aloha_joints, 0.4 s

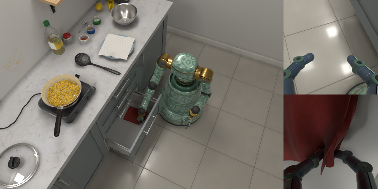R joints 36 13 -13 44 15 -42 -88, 439 -245 202, 24 -5 -97, 0 100 -6, 7, tips 0 -12 96, 0 7 96. L joints 8 10 1 129 22 -76 75, 417 151 464, 60 -25 -76, -39 -92 0, 40, tips 0 25 97, 0 -25 97. Torso joints 20. Camera 1258 266 2193, -47 -27 -84, -45 89 -3
[0.140, 0.178, 0.014, 2.258, 0.385, -1.330, 1.301, 0.48, 0.000, 0.025, 0.097, 0.000, -0.025, 0.097, 0.626, 0.231, -0.228, 0.761, 0.257, -0.739, -1.544, 0.09, 0.000, -0.012, 0.096, 0.000, 0.007, 0.096, 0.020]

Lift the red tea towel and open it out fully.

[0.140, 0.178, 0.014, 2.256, 0.385, -1.328, 1.300, 0.48, 0.000, 0.026, 0.097, 0.000, -0.025, 0.097, 0.554, 0.242, -0.178, 0.929, 0.230, -0.840, -1.542, 0.10, 0.000, -0.012, 0.096, 0.000, 0.008, 0.096, 0.021]
